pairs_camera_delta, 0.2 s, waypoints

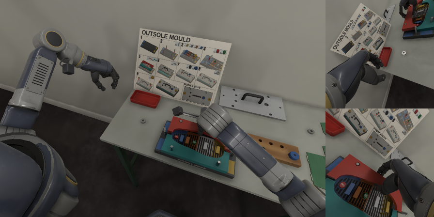R 153 77 639, -1 64 77, 33 -72 61, 30, tips 15 24 124, 23 69 125, 6 69 126, -10 43 56, -22 42 51. L -221 -89 651, 0 64 77, -91 33 -27, 24, tips 15 -27 125, 23 -66 125, 7 -66 125, -10 -40 66, -21 -39 59. Base. Camera 607, 0 -64 -77

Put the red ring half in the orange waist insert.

R: position x=-1 y=+7 z=+9 rotation rx=-0.4 ry=+0.1 rz=+0.0 grip=-15 thumb thumb_x=+1 thumb_y=+20 thumb_z=-6 index index_x=-1 index_y=-10 index_z=-3 middle middle_x=-1 middle_y=-10 middle_z=-4 ring ring_x=+0 ring_y=-1 ring_z=+0 little little_x=+0 little_y=+0 little_z=+0 | L: position x=+0 y=+0 z=+0 grip=+1 thumb thumb_x=+0 thumb_y=+1 thumb_z=+0 middle middle_x=+0 middle_y=+0 middle_z=+0 ring ring_x=+0 ring_y=+0 ring_z=+0 little little_x=+0 little_y=+0 little_z=-1 | base forward=+0 left=+0 turn_left=+0.0
